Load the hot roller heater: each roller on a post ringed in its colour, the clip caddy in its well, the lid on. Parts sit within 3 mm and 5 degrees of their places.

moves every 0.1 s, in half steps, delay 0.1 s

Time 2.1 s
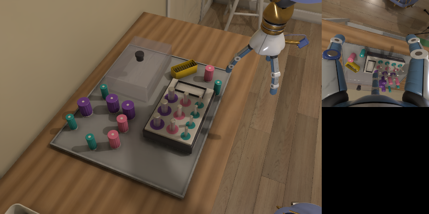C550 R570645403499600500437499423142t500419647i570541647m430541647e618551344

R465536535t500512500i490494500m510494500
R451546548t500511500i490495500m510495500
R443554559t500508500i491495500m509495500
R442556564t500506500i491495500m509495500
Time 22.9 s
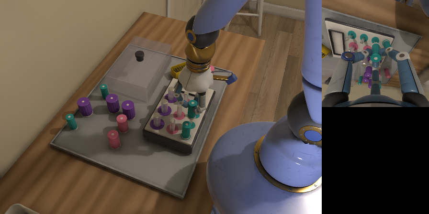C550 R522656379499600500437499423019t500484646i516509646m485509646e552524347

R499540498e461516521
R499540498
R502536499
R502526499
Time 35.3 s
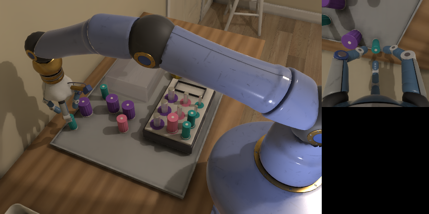C550 R425671386497600501437499423036t500474646i522513645m478513646e497581355

R500534500t500509497i489493496m512493495
R500526500t500499501i501501501m498501501
R500512500
R500504500t500494502i507505503m491505503
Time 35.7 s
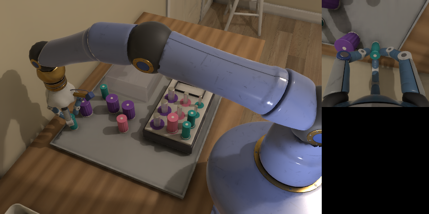C550 R425678386497600501437499423027t500477645i518511645m483510645e496584355

Ri504502501m496502501
hold
Rt500503500i498498500m502499500
R501500502t500505500i496497500m504498500
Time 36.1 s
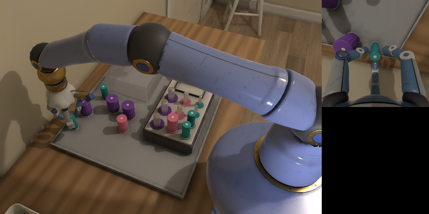C550 R425678386497600501437499423038t500473646i524514647m477513647e496584355

hold
R501500502t500505500i496498500m504498500
Rt500505500i496498500m504497500
Ri496498500m504497500
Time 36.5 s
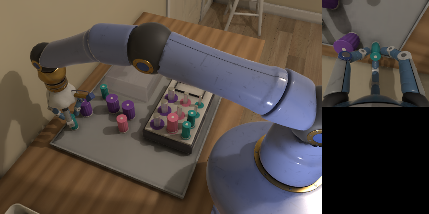C550 R426678386497600501437499423026t500480646i519511647m481511647e496584355

Rt500505500i495498500m504497500
R500498500t500501500i498499500m505498500
R500494500t500507497i490495495m510495495
R501484502t500515492i481489488m519489488
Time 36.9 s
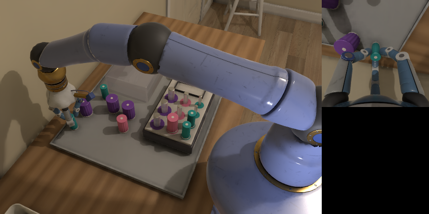C550 R425678386497600501437499423022t500482647i517510647m484509647e496584355

R503472501t500521488i473485481m526485481
R499462498i475485483m525486483
R498458496
R497470499
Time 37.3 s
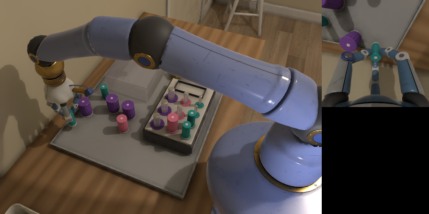C550 R425670386497600501437499423019t500483646i516509646m485509646e497579355

Rm524486483
hold
hold
R511492499
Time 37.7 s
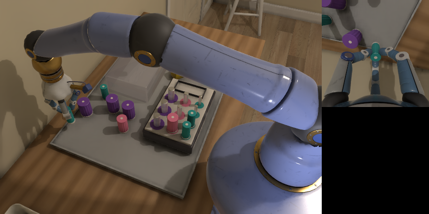C550 R425669386497600501437499423019t500483646i516509646m485509646e497579355

R525484500
R549478502
R575476507e534418488
R592478506
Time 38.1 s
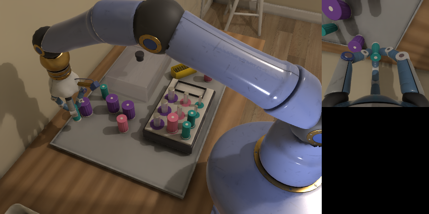C550 R435665387496600501437498423019t500483646i516509646m485509646e502566353

R603478505m523485484
R604478506
R605478508
R601480506498500496500
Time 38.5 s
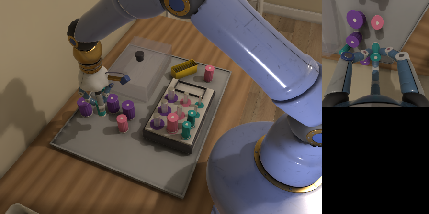C550 R458661388496600501437498423019t500483646i516509646m485509646e514548352

R598478503
R598476503
R598474503
R597474506
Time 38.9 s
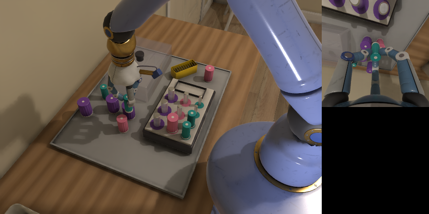C550 R479656388496600500437498423019t500483646i516509646m485509646e527537352

R600474507e558460489
R600474507
R598476503
R599480502
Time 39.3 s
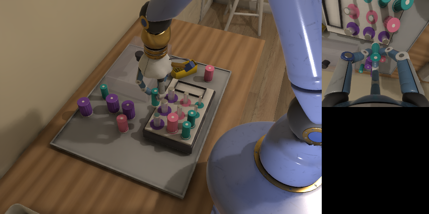C550 R500651389496600500437498423019t500483646i516509646m485509646e541528349

R600484499
R598490503
R590496505498500496500i475487484m523485484
R566506507
